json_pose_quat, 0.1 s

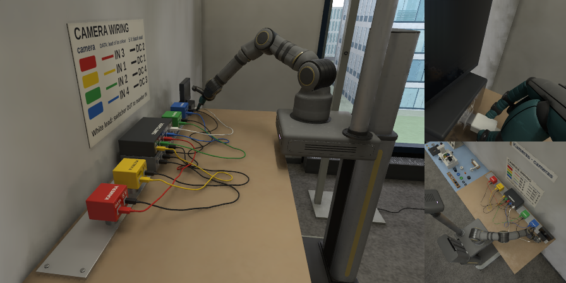R 554 -367 36, 49 -10 -86, -5 -99 9, 6, tips 13 26 104, 16 52 105, 5 37 52. Base. Camera 291 1075 495, 12 -91 -41, -99 -13 1
{"arm": {"position": [0.554, -0.367, 0.036], "rotation": [0.048, 0.965, -0.014, 0.256], "gripper": 0.006, "thumb": [0.013, 0.026, 0.104], "index": [0.016, 0.052, 0.105], "middle": [0.005, 0.037, 0.052]}, "base": [0.000, 0.000, 0.000]}

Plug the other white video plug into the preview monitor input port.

{"arm": {"position": [0.559, -0.365, 0.036], "rotation": [0.047, 0.965, -0.013, 0.256], "gripper": 0.000, "thumb": [0.017, 0.050, 0.094], "index": [0.018, 0.027, 0.093], "middle": [0.005, 0.038, 0.052]}}
